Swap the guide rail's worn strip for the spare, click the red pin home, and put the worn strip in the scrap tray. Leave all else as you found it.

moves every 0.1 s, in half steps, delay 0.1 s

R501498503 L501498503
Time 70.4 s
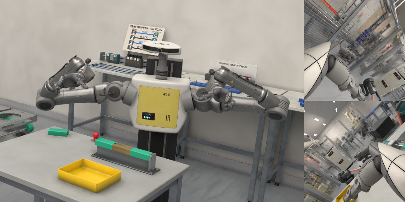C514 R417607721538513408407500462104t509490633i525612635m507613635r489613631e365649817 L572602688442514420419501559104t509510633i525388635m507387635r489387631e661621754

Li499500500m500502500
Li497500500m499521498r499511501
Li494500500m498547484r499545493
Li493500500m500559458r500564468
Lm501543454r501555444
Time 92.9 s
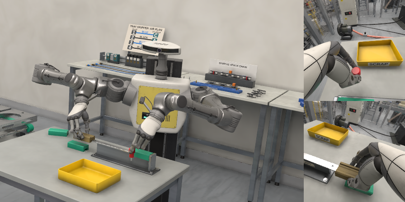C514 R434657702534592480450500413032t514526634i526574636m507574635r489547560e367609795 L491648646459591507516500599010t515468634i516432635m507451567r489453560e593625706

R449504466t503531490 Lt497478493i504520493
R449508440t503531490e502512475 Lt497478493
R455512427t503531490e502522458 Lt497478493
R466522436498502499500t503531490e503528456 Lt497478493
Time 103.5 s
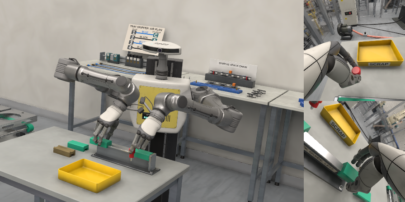C514 R458655687475596515448500415055t513515634i526586636m507586636r489543571e407592739 L492649646459591507516500599010t516467634i518431635m507451567r489453560e593625706

R423476550
R416490551500500500500
R422504547495500491500
R436512540489500480500
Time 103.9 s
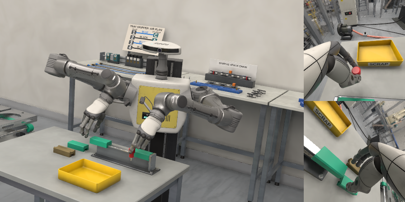C514 R441651697476596514448499414055t513515634i526586636m507586636r489543571e393590753 L492648646459591507516500599010t516467634i518431635m507451567r489453560e593625706

R455514529485500474500
R473516519484500472500
R483516515483500469500
R484516513481498468500
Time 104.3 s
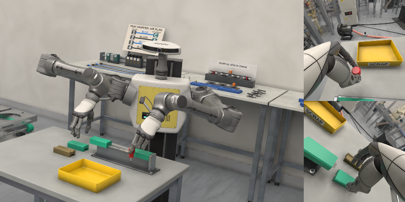C514 R433655702495600502448500414055t513515634i526586636m507586636r489543571e379594772 L491648646459591507516500599010t516467634i518431635m507451567r489453560e593625706

R484516513481498468500 Lt505479493
R483516515482500466500
R484516513483500469500
R485514511484500472500 Lt505479493
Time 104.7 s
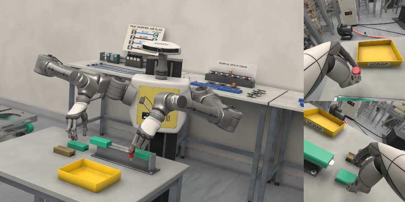C514 R430659704518598489449500414055t513515634i526586636m507586636r489543571e371598789 L491649646459591507516500599010t516467634i518431635m507451567r489453560e593625706

R490510509488500478500 Lt505479493
R494506508491500485500 Lt506479493
R498502506494500493500 Lt506479493
Lt506479493
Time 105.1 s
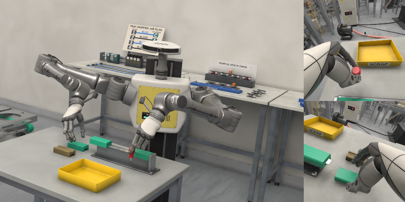C514 R428661705531593482449500414055t513515634i526586636m507586636r489543571e369599801 L491649646459591507516500599010t516467634i518431635m507451567r489453560e593625706

Lt506479493
Lt506479493
Lt506479493
Lt506479493i501520493
R504498502 Lt506479493
R504498500 Lt506479493
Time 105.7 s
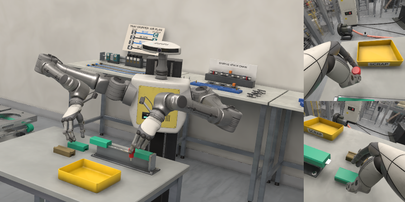C514 R428661705532593481449500414055t513515634i526586636m507586636r489543571e369599802 L491649646459591507516500599010t516467634i518431635m507451567r489453560e593625706

Lt506479493
Lt506479493
Lt506479493
Lt506479493
R502506501500498500500t501504500i500496500m500496500 Lt506479493
R502522501501494498500t501505500i500495500m500494500 Lt506479493
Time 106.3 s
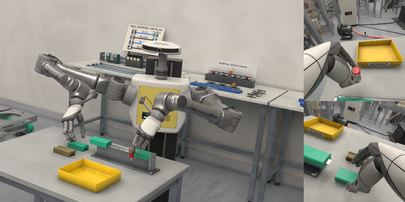C514 R428661705532593481449500414055t513515634i526586636m507586636r489543571e369599802 L491649646459591507516500599010t516467634i516431635m507451567r489453560e593625706

R504534502499494497500t501505500i500495500 Lt505479493
R502538501t501504500i500495500m500494500 Lt505479493
R501528503t501504500i500494500m500494500 Lt505479493
R503512503t501504500i500494500m500494500 Lt505479493
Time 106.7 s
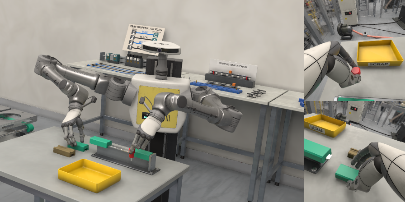C514 R428667705534592482452500412044t514520634i526581636m507580636r489543571e368601801 L491649646459591507516500599010t516467634i516431635m507451567r489453560e593625706

Rt501504500i500494500m500494500
Rt501504500i500494500m500494500
R502498501t500501500i500499500m500499500
Rt501513497i499495498m500495497r500500498
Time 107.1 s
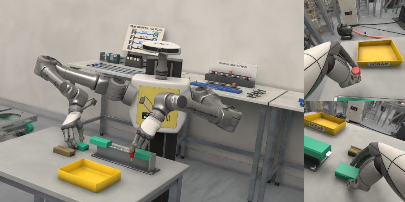C514 R429669705534592482452500412035t514523634i526574636m507574636r489543571e368601801 L492648646459591507516500599010t516467634i516431635m507451567r489453560e593625706

Rt502525493i499490496m500490495r500500497
R502492501t503533490i498485496m499485494r500500497
R502480501t503530491i498485496r500500497
R504462500t503530491i498484496m499484494r500500497
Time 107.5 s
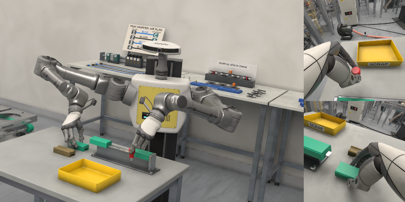C514 R429669705534592482452500412032t514525634i526574635m507574635r489543569e368601801 L491649646459591507516500599010t516467634i516431635m507451567r489453560e593625706

R510448498500502500500t503530490r500500497
R513446495500504500500t503531490r500501497
R514458493t503531490r500501497
R511474494500502500500t503531490r500501497
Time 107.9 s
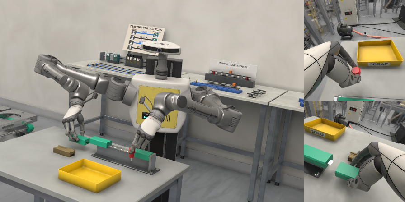C514 R430660704533592481451500413032t514525634i526573635m507573635r489544565e369599801 L492648646459591507516500599010t516467634i516431635m507451567r489453560e593625706

R505488498t503531490r500501497
R502494501t503531490
Rt503531490r500501498
Rt503531490r500501499
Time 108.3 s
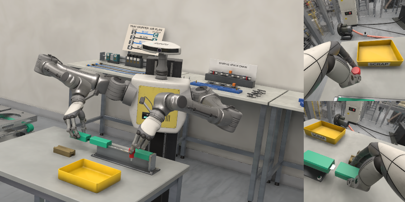C514 R431657703533592481450500414032t514525634i526573635m507573635r489545562e369599799 L491649646459591507516500599010t516467634i516431635m507451567r489453560e593625706

R506498500t502531490r500501499
R512498498502500496500t502531490e503496488
R517498496502500494500t502531490
R521498491t502531490
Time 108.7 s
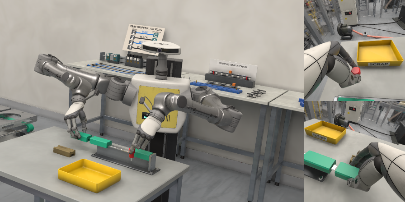C514 R432657703535592482450502414032t514525634i526573635m507573635r489546560e369599799 L491649646459591507516500599010t516467634i516431635m507451567r489453560e593625706

R524498488t502531490
R528498486t502531490
R533498483t502531490
R539498479t502531490
